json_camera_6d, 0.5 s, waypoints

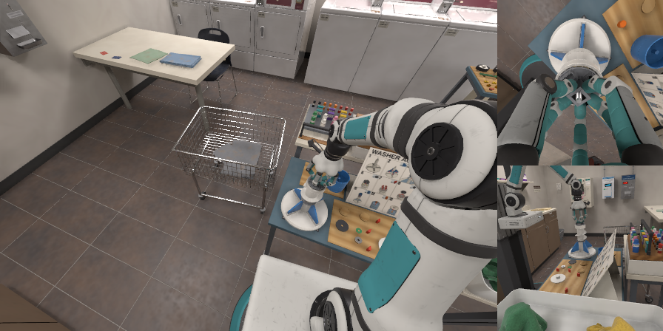R 281 54 785, -1 60 80, 91 33 -24, 22, tips 0 -20 147, 18 -6 146, 11 15 146, -11 16 146, -18 -6 146. Base. Camera 1644, 0 -62 -79
{"arm": {"position": [0.281, 0.054, 0.785], "rotation": [0.409, -0.725, 0.554, 0.913, 0.332, -0.239], "gripper": 0.022, "thumb": [0.000, -0.020, 0.147], "index": [0.018, -0.006, 0.146], "middle": [0.011, 0.015, 0.146], "ring": [-0.011, 0.016, 0.146], "little": [-0.018, -0.006, 0.146]}, "base": [0.000, 0.000, 0.000]}

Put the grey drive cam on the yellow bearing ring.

{"arm": {"position": [0.282, 0.061, 0.794], "rotation": [0.409, -0.725, 0.554, 0.913, 0.331, -0.239], "gripper": 0.007, "thumb": [0.000, -0.007, 0.139], "index": [0.003, -0.003, 0.138], "middle": [0.010, 0.002, 0.140], "ring": [-0.010, 0.003, 0.141], "little": [-0.002, -0.002, 0.137]}, "base": [0.000, 0.000, 0.000]}
